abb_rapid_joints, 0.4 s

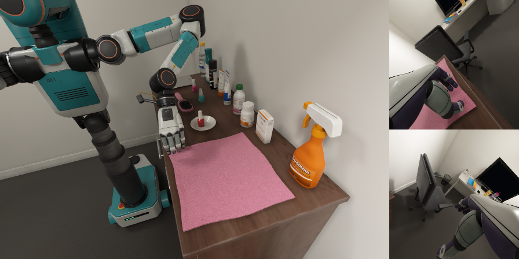R joints 94 10 -52 86 49 -111 55, 585 18 334, 0 0 -100, 100 0 0, 93, tips 15 -10 122, 21 103 119, 4 105 123, -13 105 119, -28 102 98. L joints 24 102 -42 138 47 -41 58, 382 330 51, 0 -1 -100, -99 11 0, 33, tips 15 -24 122, 21 -71 123, 4 -71 122, -12 -72 120, -28 -74 108. Torso joints 371. Camera 864 331 459, -79 15 -60, 26 96 -11
T_ROB_R: MoveAbsJ [94.4,10.3,-52.5,86.4,48.6,-111.3,55.5], vmax, fine, tool0;
T_ROB_R: g_MoveTo 93.1;
T_ROB_R: Set_thumb [14.8,-9.7,122.0];
T_ROB_R: Set_index [21.3,103.4,119.1];
T_ROB_R: Set_middle [3.9,105.1,122.9];
T_ROB_R: Set_ring [-12.6,105.4,119.5];
T_ROB_R: Set_little [-28.4,101.5,98.4];
T_ROB_L: MoveAbsJ [23.7,101.5,-41.8,137.9,47.3,-41.1,58.2], vmax, fine, tool0;
T_ROB_L: g_MoveTo 32.7;
T_ROB_L: Set_thumb [15.2,-23.5,122.0];
T_ROB_L: Set_index [21.0,-71.3,122.7];
T_ROB_L: Set_middle [4.3,-71.2,122.4];
T_ROB_L: Set_ring [-12.4,-71.8,119.8];
T_ROB_L: Set_little [-27.8,-73.7,107.8];
Set_torso [370.6];

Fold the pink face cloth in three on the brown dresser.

T_ROB_R: MoveAbsJ [94.4,10.2,-52.5,86.3,48.6,-111.2,55.4], vmax, fine, tool0;
T_ROB_L: MoveAbsJ [22.2,98.1,-44.6,136.0,41.1,-40.7,60.3], vmax, fine, tool0;
T_ROB_L: Set_thumb [15.0,-23.1,122.0];
T_ROB_L: Set_index [20.9,-70.5,122.7];
T_ROB_L: Set_ring [-12.3,-71.3,119.8];
T_ROB_L: Set_little [-27.7,-73.2,107.7];
